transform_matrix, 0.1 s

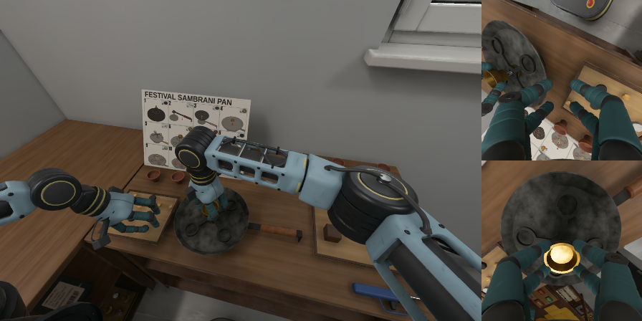R 391 162 115, -1 0 -100, -54 -84 0, 27, tips 19 -21 130, 19 22 131, -19 23 131, -19 -22 131. L 324 314 106, 26 -38 -89, -31 84 -45, 23, tips 19 19 131, 19 -20 131, -19 -19 131, -19 20 131. Base. Head 12 45. Camera 132 20 584, 69 15 -71, 21 -98 0
right matrix: 0.839 -0.545 -0.006 0.391 -0.545 -0.839 -0.001 0.162 -0.005 0.004 -1.000 0.115; gripper: 0.027; thumb: 0.019 -0.021 0.130; index: 0.019 0.022 0.131; middle: -0.019 0.023 0.131; ring: -0.019 -0.022 0.131
left matrix: -0.914 -0.310 0.263 0.324 -0.393 0.838 -0.378 0.314 -0.103 -0.448 -0.888 0.106; gripper: 0.023; thumb: 0.019 0.019 0.131; index: 0.019 -0.020 0.131; middle: -0.019 -0.019 0.131; ring: -0.019 0.020 0.131
base: 0.000 0.000 0.000
head: 0.210 0.784

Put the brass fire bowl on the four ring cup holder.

right matrix: 0.839 -0.545 -0.006 0.393 -0.545 -0.839 -0.001 0.162 -0.005 0.004 -1.000 0.115; gripper: 0.012; thumb: 0.018 -0.008 0.126; index: 0.020 -0.002 0.121; middle: -0.018 -0.002 0.121; ring: -0.018 0.002 0.121
left middle: -0.019 -0.020 0.131
